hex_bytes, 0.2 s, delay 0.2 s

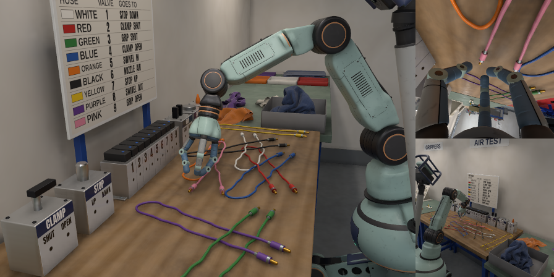R -32 402 972, -20 89 -40, 86 -4 -51, 21, tips 0 -34 147, 11 6 147, -8 5 147. Base. Camera 461, 0 30 95, 100 1 0

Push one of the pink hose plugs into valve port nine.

8047FF80C800800800DA1800800800800800800800800800800800800
